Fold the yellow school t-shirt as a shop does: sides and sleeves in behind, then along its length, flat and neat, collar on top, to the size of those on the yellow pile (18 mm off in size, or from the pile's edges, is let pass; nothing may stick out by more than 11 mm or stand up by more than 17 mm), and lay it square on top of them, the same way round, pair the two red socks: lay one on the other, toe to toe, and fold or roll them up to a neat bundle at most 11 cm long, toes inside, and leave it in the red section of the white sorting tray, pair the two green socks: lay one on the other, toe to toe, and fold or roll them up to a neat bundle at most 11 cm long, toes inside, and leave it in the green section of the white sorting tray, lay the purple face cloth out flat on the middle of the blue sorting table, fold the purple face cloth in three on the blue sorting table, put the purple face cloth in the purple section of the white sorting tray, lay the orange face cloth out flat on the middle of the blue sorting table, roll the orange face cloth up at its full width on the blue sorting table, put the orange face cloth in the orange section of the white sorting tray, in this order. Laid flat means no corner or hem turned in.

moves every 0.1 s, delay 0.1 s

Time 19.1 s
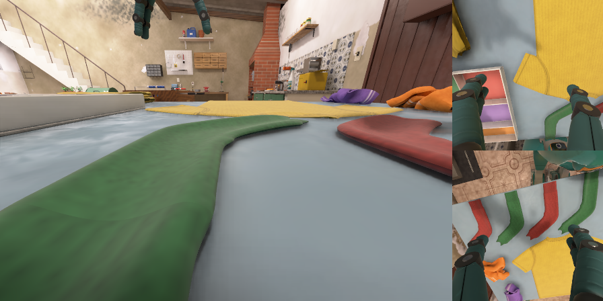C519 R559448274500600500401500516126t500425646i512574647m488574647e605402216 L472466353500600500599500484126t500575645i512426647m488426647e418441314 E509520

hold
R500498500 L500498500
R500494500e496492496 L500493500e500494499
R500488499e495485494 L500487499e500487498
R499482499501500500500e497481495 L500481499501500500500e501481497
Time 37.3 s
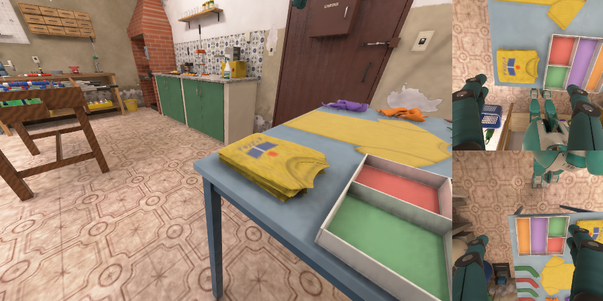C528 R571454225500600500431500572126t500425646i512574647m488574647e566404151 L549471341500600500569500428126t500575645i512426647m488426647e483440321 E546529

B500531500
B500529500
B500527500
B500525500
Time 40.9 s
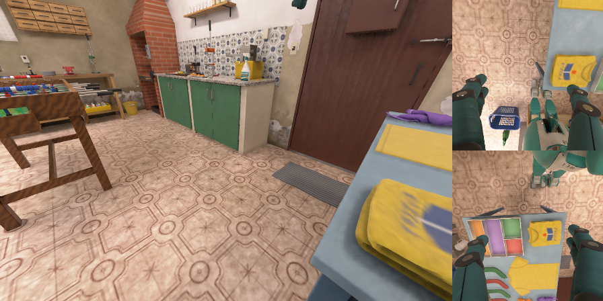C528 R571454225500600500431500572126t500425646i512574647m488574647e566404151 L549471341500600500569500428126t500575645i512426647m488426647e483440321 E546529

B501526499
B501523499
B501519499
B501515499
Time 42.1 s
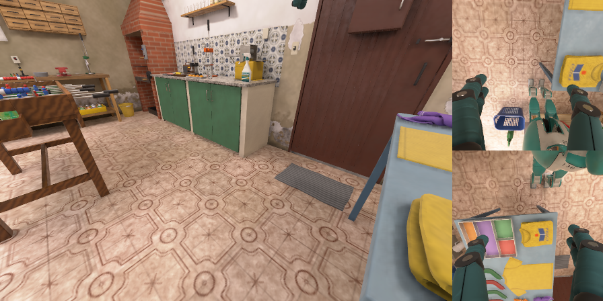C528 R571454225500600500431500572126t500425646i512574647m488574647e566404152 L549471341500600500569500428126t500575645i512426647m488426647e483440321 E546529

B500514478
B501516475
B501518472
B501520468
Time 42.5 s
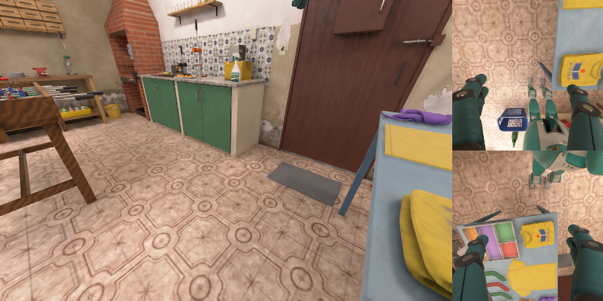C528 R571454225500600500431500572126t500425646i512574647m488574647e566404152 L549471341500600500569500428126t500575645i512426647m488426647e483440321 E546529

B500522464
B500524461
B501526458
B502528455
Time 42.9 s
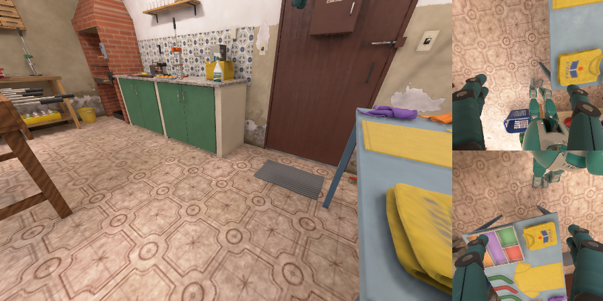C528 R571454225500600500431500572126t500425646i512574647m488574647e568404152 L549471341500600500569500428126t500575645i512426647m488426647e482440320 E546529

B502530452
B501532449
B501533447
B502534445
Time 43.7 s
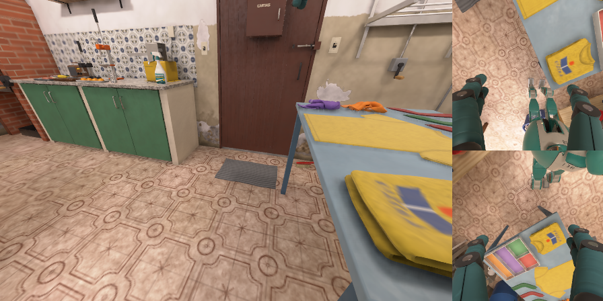C528 R571454225500600500431500572126t500425646i512574647m488574647e566404151 L549471341500600500569500428126t500575645i512426647m488426647e483440321 E546529

B502539437
B502540436
B503541435
B503541434
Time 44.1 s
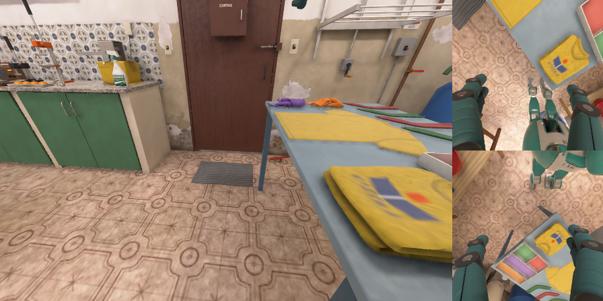C528 R571454225500600500431500572126t500425646i512574647m488574647e566404152 L549471341500600500569500428126t500575645i512426647m488426647e483440321 E546529

B503541434
B502540435
B502540435
B502540435
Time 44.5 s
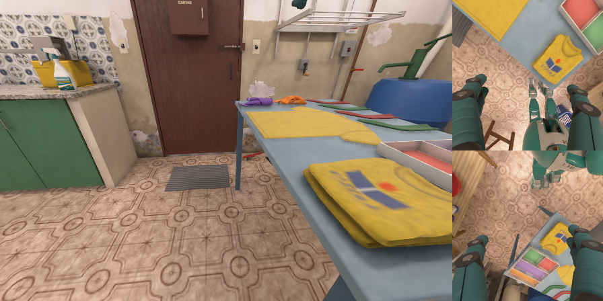C528 R571454225500600500431500572126t500425646i512574647m488574647e566404151 L549471341500600500569500428126t500575645i512426647m488426647e483440321 E546529

B502540436
B502539438
B503538438
B503537439
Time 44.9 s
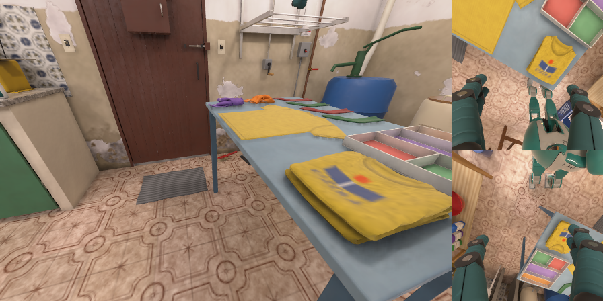C528 R571454225500600500431500572126t500425646i512574647m488574647e566404151 L549471341500600500569500428126t500575645i512426647m488426647e483440321 E546529

B502536442
B501535445
B501534446
B501532448
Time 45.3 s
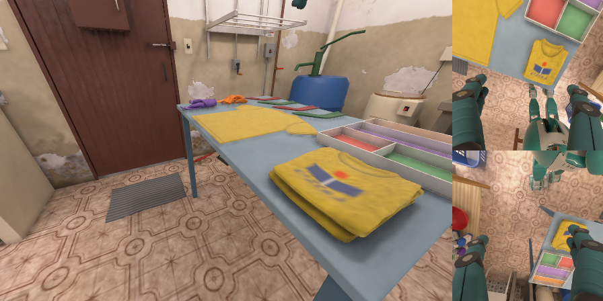C528 R571454225500600500431500572126t500425646i512574647m488574647e566404151 L549471341500600500569500428126t500575645i512426647m488426647e483440321 E546529

B502530451
B502529454
B501527457
B501525459
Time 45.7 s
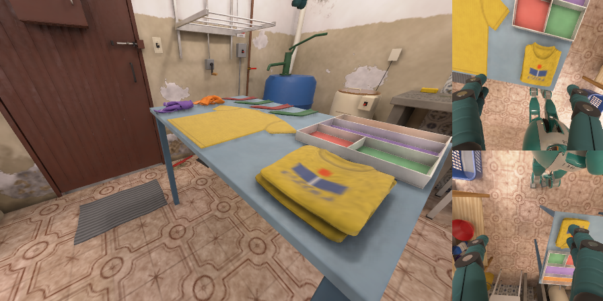C528 R571454225500600500431500572126t500425646i512574647m488574647e566404151 L549471341500600500569500428126t500575645i512426647m488426647e483440321 E546529

B501523463
B500521466
B500518470
B500516474
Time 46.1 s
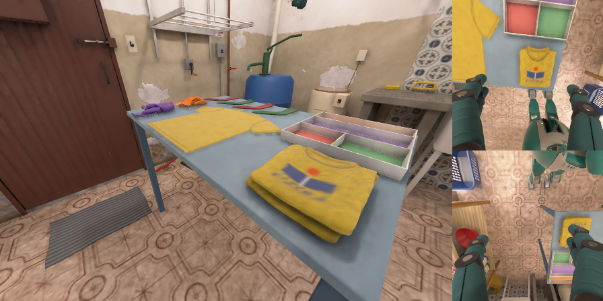C528 R571454225500600500431500572126t500425646i512574647m488574647e566404151 L549471341500600500569500428126t500575645i512426647m488426647e483440321 E546529

B500514478
B500512481
B501509485
B500507489
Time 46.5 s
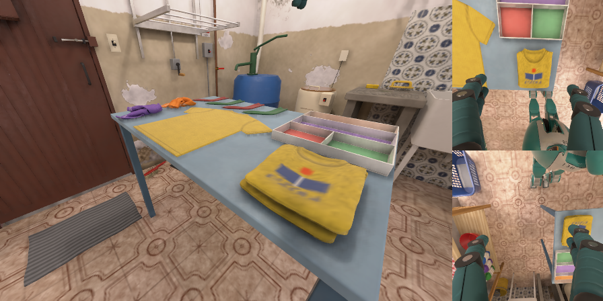C528 R571454225500600500431500572126t500425646i512574647m488574647e566404151 L549471341500600500569500428126t500575645i512426647m488426647e483440321 E546529

B500504493
B500502497
B500502500
B500504500
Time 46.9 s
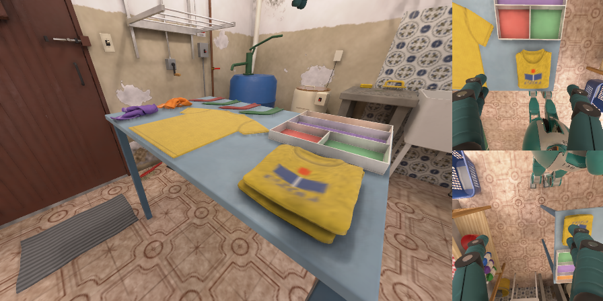C528 R571454225500600500431500572126t500425646i512574647m488574647e566404152 L549471341500600500569500428126t500575645i512426647m488426647e483440321 E546529

B500507500
B501510500
B501513500
B501516500
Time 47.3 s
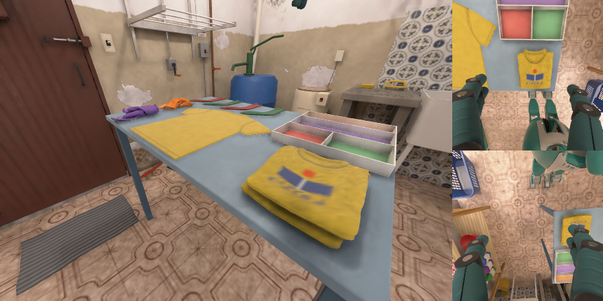C528 R571454225500600500431500572126t500425646i512574647m488574647e566404152 L549471341500600500569500428126t500575645i512426647m488426647e483440321 E546529

B501519500
B501521500
B501524500
B502526500
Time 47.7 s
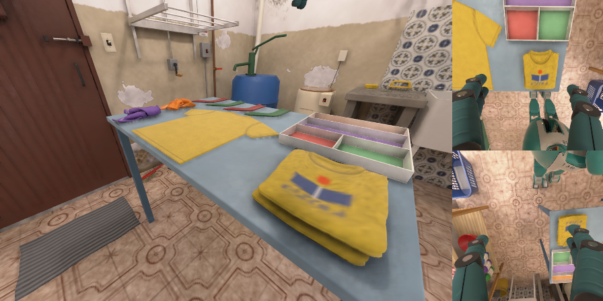C528 R571454225500600500431500572126t500425646i512574647m488574647e566404152 L549471341500600500569500428126t500575645i512426647m488426647e483440321 E546529

B502529500
B502530500
B501532500
B502534500
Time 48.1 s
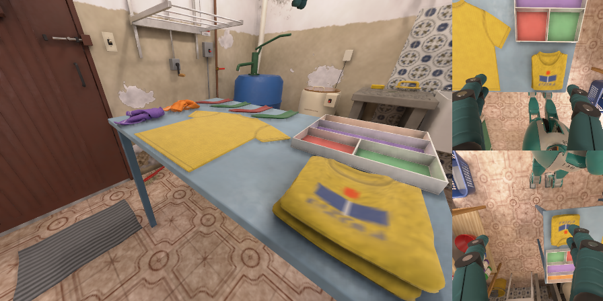C528 R571454225500600500431500572126t500425646i512574647m488574647e566404151 L549471341500600500569500428126t500575645i512426647m488426647e483440321 E546529

B502536500
B502537500
B502538501
B502539501
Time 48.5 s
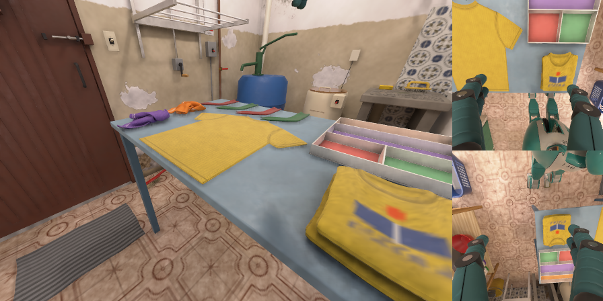C528 R571454225500600500431500572126t500425646i512574647m488574647e566404151 L549471341500600500569500428126t500575645i512426647m488426647e483440321 E546529

B502540500
B502539500
B502540500
B503540500
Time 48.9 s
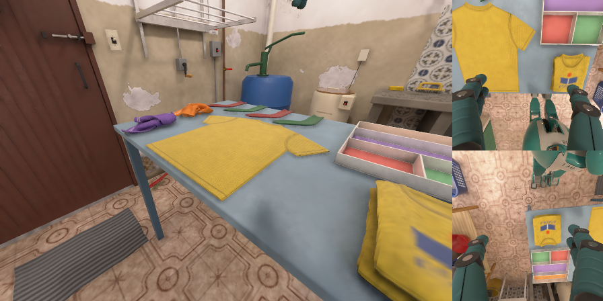C528 R571454225500600500431500572126t500425646i512574647m488574647e566404151 L549471341500600500569500428126t500575645i512426647m488426647e483440321 E546529

B503539500
B502539500
B502539500
B502538500
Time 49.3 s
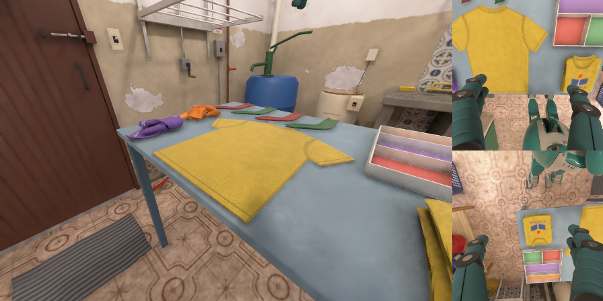C528 R571454225500600500431500572126t500425646i512574647m488574647e567404150 L549471341500600500569500428126t500575645i512426647m488426647e484440320 E546529

B502536500
B502535500
B502534500
B502532500
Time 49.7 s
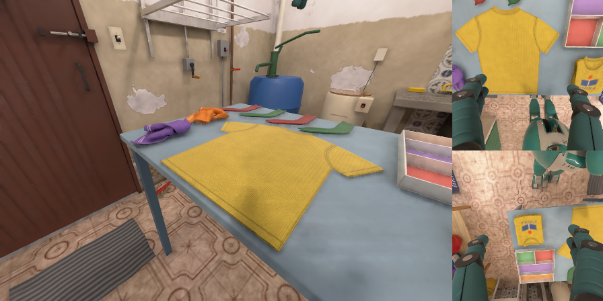C528 R571454225500600500431500572126t500425646i512574647m488574647e566404151 L549471341500600500569500428126t500575645i512426647m488426647e483440321 E546529

B501529500
B501527500
B501525500
B502523501
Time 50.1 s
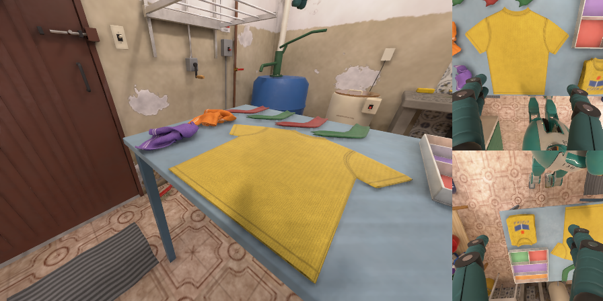C528 R571454225500600500431500572126t500425646i512574647m488574647e566404151 L549471341500600500569500428126t500575645i512426647m488426647e483440321 E546529

B502521501
B501518500
B500515499
B500511500
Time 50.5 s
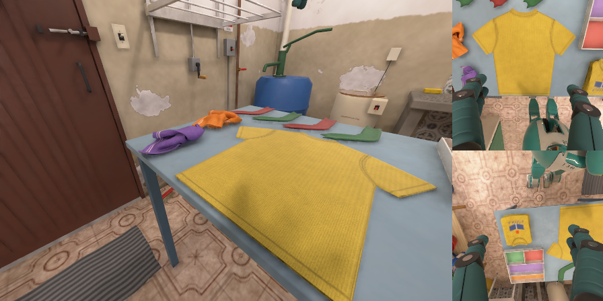C529 R571454226500600500431500572126t500425646i512574647m488574647e567404151 L549472341500600500569500428126t500575645i512426647m488426647e483440320 E546529

B501508500
B501506500
hold
B500502499
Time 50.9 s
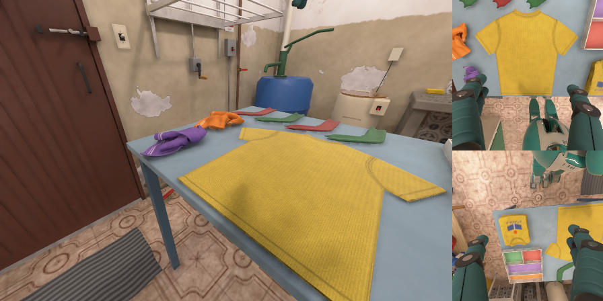C529 R571454225500600500431500572126t500425646i512574647m488574647e566404151 L549472341500600500569500428126t500575645i512426647m488426647e483440321 E546529

B500504497
B500507495
B499511492
B499515489
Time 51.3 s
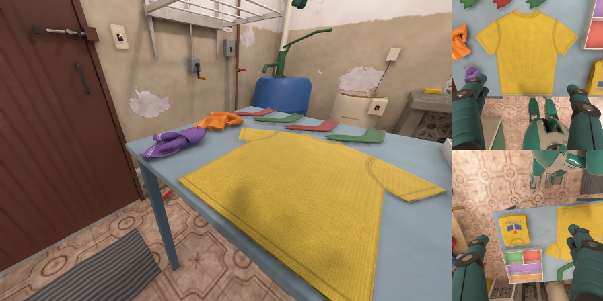C528 R571454225500600500431500572126t500425646i512574647m488574647e566404152 L549471341500600500569500428126t500575645i512426647m488426647e483440321 E546529

B500519486
B500521483
B500524481
B500527479
